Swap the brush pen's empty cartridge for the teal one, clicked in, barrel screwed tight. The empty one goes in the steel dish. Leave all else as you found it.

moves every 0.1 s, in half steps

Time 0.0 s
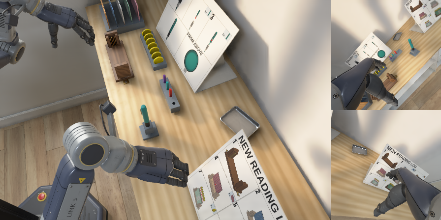C557 R487658306500600500600500509096t515488623i521606624m504606625r487607622l472604602e433656249 L418648409500600500400500492096t515512623i521394624m504394625r487393622l472396602e352661420

R498498497 L498498497
R498494497 L498494497
R499484498e500484500 L499482498e502484499
R499470498e500470500 L499468498e502470499
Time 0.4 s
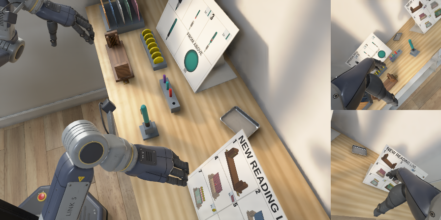C557 R488655306500600500600500509096t515488623i521606624m504606625r487607622l472604602e433654249 L418645409500600500400500492096t515512623i521394624m504394625r487393622l472396602e352659420

R498458497e501460502 L498458497e501460502
R498450497e502456503 L498452497e504454505
R498450497e502454503 L499450498e507456502
R498456497e500458500 L498456497e503458500
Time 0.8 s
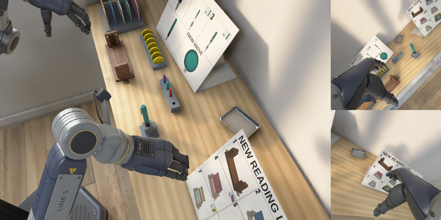C557 R487645306500600500600500508096t515488623i521606624m504606625r487607622l472604602e434645250 L418635409500600500400500492096t515512623i521394624m504394625r487393622l472396602e353649421

R499458498e500458500 L498458497e503460500
R499460498e500460500 L496458498e502460499
R496458498e500460500 L499458498e502460499
R496458498e500460500 L499458498e500458500
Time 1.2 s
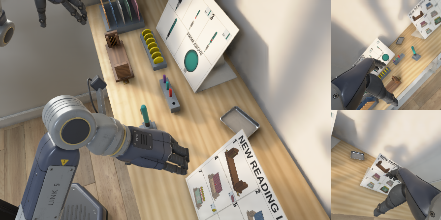C557 R487636306500600500600500509096t515488623i521606624m504606625r487607622l472604602e434635250 L418626409500600500400500492096t515512623i521394624m504394625r487393622l472396602e353640421

R498456497e500458500 L498456497e503458500
R499460498e500460500 L498458497e498458501
R499466498e499464498 L498466497e495466496
R498480497e496476498 L496480498e496480495
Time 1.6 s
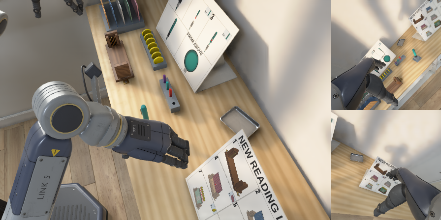C557 R488628306500600500600500509096t515488623i521606624m504606625r487607622l472604602e434627250 L418618409500600500400500492096t515512623i521394624m504394625r487393622l472396602e352631421

hold
hold
hold
hold
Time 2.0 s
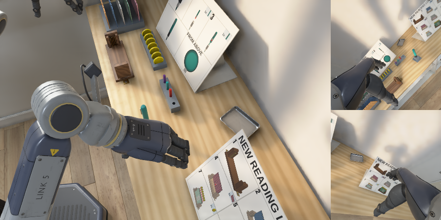C557 R488628306500600500600500508096t515488623i521606624m504606625r487607622l472604602e433626249 L418618409500600500400500492096t515512623i521394624m504394625r487393622l472396602e352631420

hold
B502499500
B511497500
B523493500
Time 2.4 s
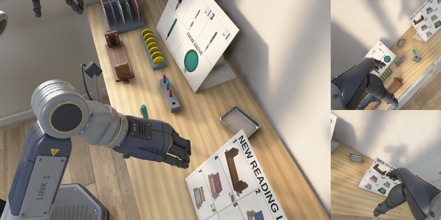C557 R489627306501600500600499509096t515488623i521606624m504606625r487607622l472604602e435626249 L419617409501600500400500492096t515512623i521394624m504394625r487393622l472396602e354631420

B534489500
B542486499
B546485499
L502498496 B547485499
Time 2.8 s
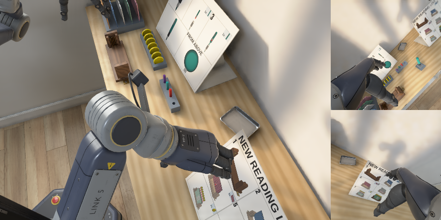C557 R511629300500600500600500508096t515488623i521606624m504606625r487607622l472604602e453626244 L441618403500600500400500492096t515512623i521394624m504394625r487393622l472396602e372631416

B543486500
B537488500
B527491500
B515495499
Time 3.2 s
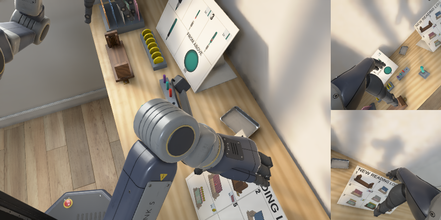C557 R526628297500600500600500508096t515488623i521606624m504606625r487607622l472604602e470626241 L456618400500600500400500492096t515512623i521394624m504394625r487393622l472396602e389631412

hold
hold
hold
hold
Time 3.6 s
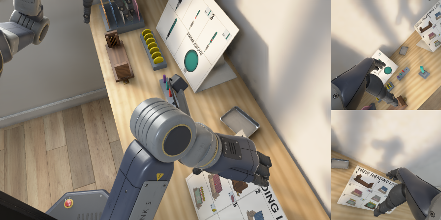C557 R524627297500600500600500508096t515488623i521606624m504606625r487607622l472604602e471626240 L454617400500600500400500492096t515512623i521394624m504394625r487393622l472396602e390631411

hold
hold
hold
hold
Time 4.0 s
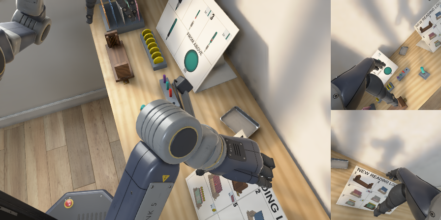C557 R525628296500600500600500508096t515488623i521606624m504606625r487607622l472604602e471626240 L456618400500600500400500492096t515512623i521394624m504394625r487393622l472396602e390631411

hold
hold
hold
Li501500500r500507501l500501500
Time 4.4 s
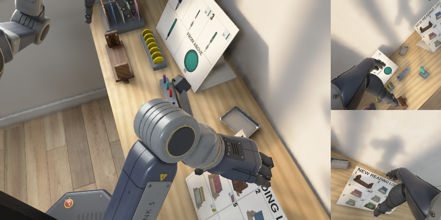C557 R525628297500600500600500508096t515488623i521606624m504606625r487607622l472604602e471626240 L456618400500600500400500492096t515512623i521394624m504394625r487393622l472396602e390631411

Li502500500m501500500r500533498l502518507
Lm502500500r502561474l505549500
Li502500500r502554453l507562474
Lr504529452l505543454
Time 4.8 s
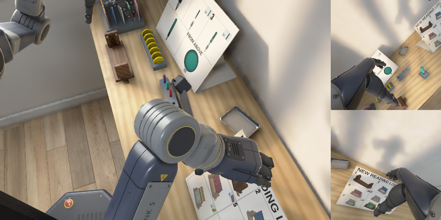C557 R525628297500600500600500508096t515488623i521606624m504606625r487607622l472604602e471626240 L456618400500600500400500492096t515512623i524395624m506394625r490458586l477457591e390631411

Lr502507473l503514462
Lr500501492l501500481
Lr500500495l501499493
hold
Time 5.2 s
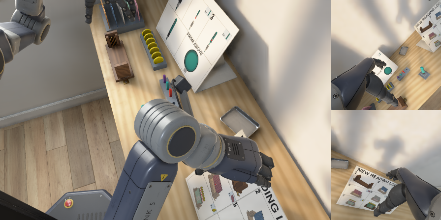C557 R525628297500600500600500508096t515488623i521606624m504606625r487607622l472604602e471626240 L456618400500600500400500492096t515512623i524395624m506394625r490460568l479461560e390631411

Ri498500500m500488501r500494501l500499500 Lr500500498
Ri496500500m500457488r500467498l502482507 Lr500500499
Ri495500500m502442464r502439474l505451500
Rm502457455r502446453l507438474
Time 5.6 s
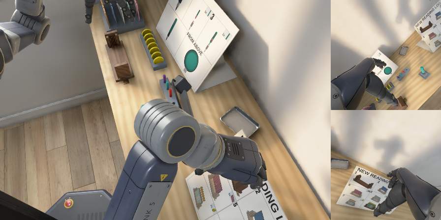C557 R525628297500600500600500508076t515488623i517605624m505553601r486555608l474567608e471626240 L456618400500600500400500492096t515512623i524395624m506394625r490460567l479461560e390631411

Ri498500500m502481466r504471452l505457454
Rr502493474l503486462
Rm500498493r500499492l501500481
Rm500500496r500500495l501501493
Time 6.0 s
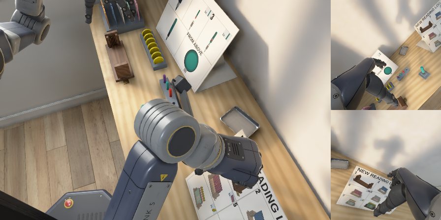C557 R525628297500600500600500508072t515488623i515605624m506543576r490540570l479539562e471626240 L456618400500600500400500492096t515512623i524395624m506394625r490460567l479461560e390631411

R496504501503500500500t500507501i500493501 L496502495t500493501i500510501m500508500
R487514510508500501500t500512501i500489501 L497508492t500488501i500515501m500512500e493504498
R475530521514500502500t500513501i500487501 L498516487500502500500t500488501i500513500m500512500e482504496
R465544533521498502500t500513500i500487500r500500499 L496524481t500488500i500511500m500512500e471506494
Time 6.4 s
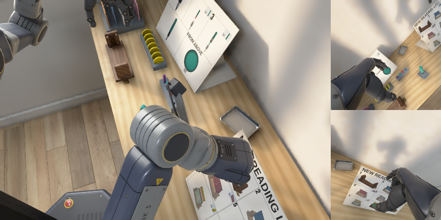C557 R522633301499600508600501508052t515501624i515592625m506544575r490540567l479539560e469630240 L456620398500600500400500493077t515500624i524410625m506406625r490460567l479461560e388631411

R456558542530498503500t500513500i500486500 L495532474500504500500t500487500i500512500m500512500e464510492
R450566547535498504500t500513500i500487500 L496542468500504500500t500487500i500512500m500512500e457510489
R450570550535498504500t500512500i500487500 L498550464500504500500t500488500i500510500m500512500e461516484
R448572551535498504500t500511500i500489500 L500554463499506498500t500491500i500505500m500505500
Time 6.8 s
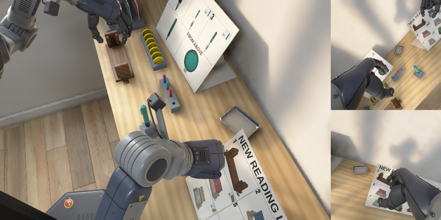C557 R511648313496595532599501510028t515516624i516575625m506544575r490540566l479539560e458646240 L455631391499600500400499496047t515485624i524424625m506422625r490460566l479461560e379634408

R446572552535498504500t500509500i500495500 L500556463500506497500t500497500i500503500m500505500
R448572554536498505500t500500499i500497500 L500558463502506499500t500498500m500503500
R448572554536498505500t501516496i502481495m500500498r500501498l500500499 L500556463500506500500t500494499i499505499m500505499r500499499l500500499
R446572552535500504500t500502500i500497500m500500499r500501500l500499500 L497554462500506500500t500499500i500501500m501501500l500501500
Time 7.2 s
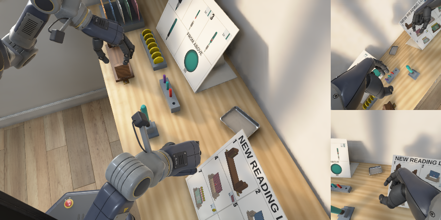C557 R500664326492582556599502512010t516527623i517562623m506544574r490540565l479539559e441661239 L456644384500600500400500501038t515479624i523428625m506426625r490460566l479461559e376644400

R445574550535500504500t501518496i501485495m500500498r500500498l500500499 L493554463500506500500i500499500l500500501
R445574550537498503500t499494502i498510502m500500501r500500501l500500501 L487554462500506500500l500500501e483550440
R446574552537498503500 L483550463500506500500t500501500e479550431
R443574554535498504500i499511503 L478546464500506500500
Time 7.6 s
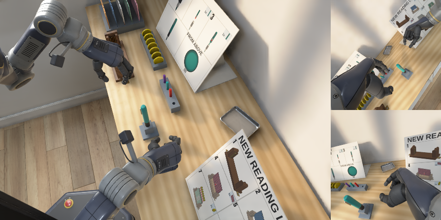C557 R488679339489564576599501513016t515525624i515569625m506544574r490540566l479539560e421669238 L453656376500600499400500505041t515481624i524426625m507425625r490459566l479461560e372655387

R443574557535498504500 L473540467500506500500
R446572555535498504500 L471532471500504500500
R454568549532500503500 L472522476500504500500
R462558543528500504500 L477514482
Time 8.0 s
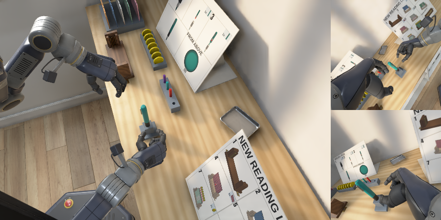C557 R477694352486543589599501515019t515523625i515570626m506544574r490540566l479539560e412671238 L447662370500600499400500509041t515481624i524426625m507425625r490459566l479461560e365661371

R471542531521500502500 L484508489500502500500
R483526517513500500500 L491504492
R490512507507500500500 L492502493
hold
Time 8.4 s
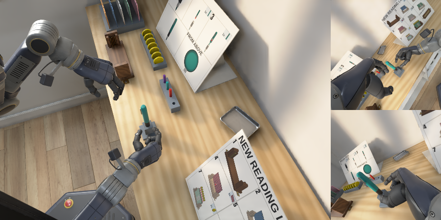C557 R473699356486534593599500515019t515523625i515570626m506544574r490540566l479539560e415671238 L446663369500600499400500509041t515481624i524426625m507425625r490459566l479461560e362662367

R497500500
hold
hold
hold
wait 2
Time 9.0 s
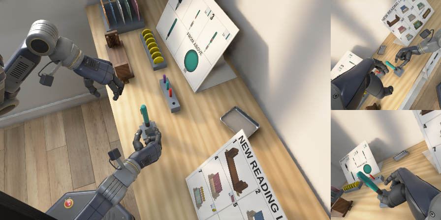C557 R473699356486534593599500515019t515523625i515570626m506544574r490540566l479539560e415671238 L446663369500600499400500509041t515481624i524426625m507425625r490459566l479461560e362662367

R496496498 L495498496
hold
R498498497
hold
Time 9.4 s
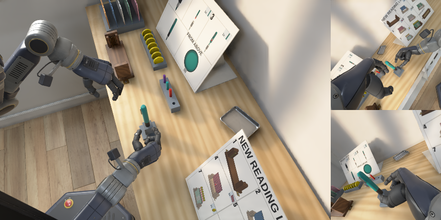C557 R473699356486535593599500515019t515523625i515570626m506544574r490540566l479539560e415671238 L445663369500600499400500509041t515481624i524426625m507425625r490459566l479461560e362662366

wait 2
L498498497
L496500495
L497504492497500502500e503506490
L496508488494500502500e505508486
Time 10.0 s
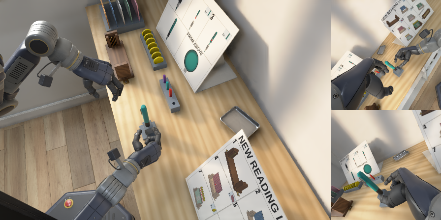C557 R473699356486534593599500515019t515523625i515570626m506544574r490540566l479539560e415671238 L445664368499600498400499509041t515481624i524426625m507425625r490459566l479461560e362662366

L498510484491500502500e500506483
L496512481491498502500e499506478
L498512477488498501500e500508473
L498512474487498502500e503508470
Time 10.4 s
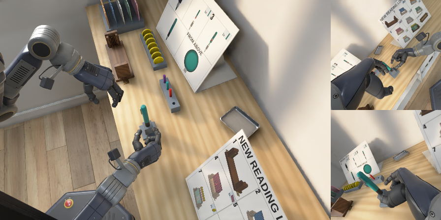C557 R473699356486535593599500515019t515523625i515570626m506544574r490540566l479539560e415671238 L445667364498600491400499508041t515481624i524426625m507425625r490459566l479461560e362664361

L501512472486500501500e506508468
L506512468484500499500e508510464
L507512465484500499500e511512462
L511508464484500499500e516512461
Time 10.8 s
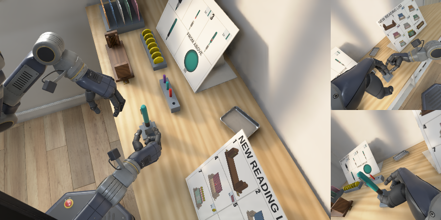C557 R473699356486534593599500515019t515523625i515570626m506544574r490540566l479539560e415671238 L446670357498598479400499508041t515481624i524426625m507425625r490459566l479461560e363666353

L515502464483500497500e521512462
L520498463484500495500e524512462
L525496464485500493500e528512464
L529490466486502491500e533512468
